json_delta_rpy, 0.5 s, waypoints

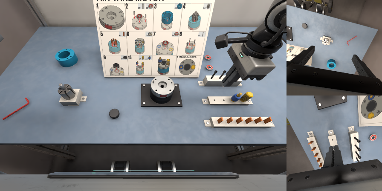R 371 -272 115, 0 0 -100, 100 0 0, 3. L 324 332 303, 0 0 -100, 0 100 0, 110. Base. Head 0 57. Camera 110 0 438, 54 0 -84, 0 -100 0

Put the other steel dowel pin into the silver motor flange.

{"right": {"position": {"x": 26.4, "y": 119.6, "z": 6.5}, "rotation": {"roll": 0.1, "pitch": 0.0, "yaw": 0.0}, "grip": 0.00}, "left": {"position": {"x": 0.0, "y": 0.0, "z": -0.1}}, "base": {"forward": -0.2, "left": 0.0, "turn_left": 0.0}, "head": {"pan": 0.0, "tilt": -0.1}}
